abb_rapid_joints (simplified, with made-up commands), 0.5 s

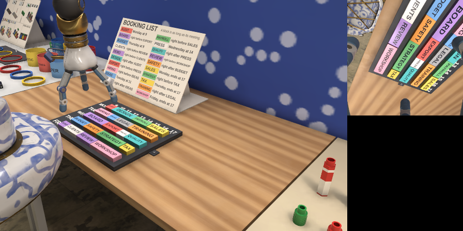R joints -12 14 10 135 -10 28 29, 374 108 156, 8 -1 -100, 100 1 8, 139, tips 0 -77 147, 67 39 147, -68 39 146. Torso joints 566. Base. Camera -74 -643 514, 65 61 -44, 69 -73 1
MoveAbsJ [-11.5,14.1,9.9,135.0,-9.9,27.5,29.0], v10, fine, tool0;
g_MoveTo 139.1;
Set_thumb [0.0,-76.6,146.8];
Set_index [67.4,38.7,146.6];
Set_middle [-67.8,39.2,146.5];
Set_torso [565.9];
Set_base [0.0,0.0,0.0];

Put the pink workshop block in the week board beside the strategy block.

MoveAbsJ [-23.1,15.3,13.2,124.3,-10.3,38.0,43.0], v300, fine, tool0;
g_MoveTo 142.1;
Set_thumb [0.0,-82.6,146.8];
Set_index [71.4,41.2,146.3];
Set_middle [-71.3,41.1,146.2];
Set_base [-0.2,0.0,0.0];
